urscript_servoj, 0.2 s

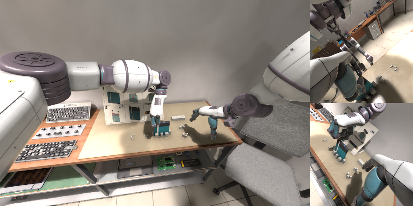R joints 3 147 -23 140 151 20 -24, 491 -368 142, 0 0 -100, 97 23 0, 119, tips 21 -14 152, 30 130 154, 6 130 154. L joints 121 3 -108 79 -50 97 51, 596 -133 132, 0 -1 -100, 94 -34 0, 0, tips 24 -44 132, 27 -71 135, 9 -56 79. Torso joints 473. Camera 203 -23 588, 77 -21 -61, -26 -97 0
servoj([0.0531, 2.5649, -0.4017, 2.4408, 2.6428, 0.3410, -0.4129]) # right
rq_move(0) # right
set_thumb([0.021, -0.014, 0.152]) # right
set_index([0.030, 0.130, 0.154]) # right
set_middle([0.006, 0.130, 0.154]) # right
servoj([2.1147, 0.0605, -1.8913, 1.3812, -0.8664, 1.6956, 0.8820]) # left
rq_move(255) # left
set_thumb([0.024, -0.044, 0.132]) # left
set_index([0.027, -0.071, 0.135]) # left
set_middle([0.009, -0.056, 0.079]) # left
set_torso([0.473])

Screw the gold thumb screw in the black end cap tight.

servoj([0.0543, 2.5638, -0.4024, 2.4411, 2.6420, 0.3408, -0.4131]) # right
set_thumb([0.021, -0.013, 0.152]) # right
set_middle([0.006, 0.130, 0.155]) # right
servoj([2.1238, 0.0296, -1.8962, 1.3931, -0.9345, 1.7574, 0.7489]) # left
set_thumb([0.026, -0.055, 0.126]) # left
set_index([0.029, -0.059, 0.128]) # left
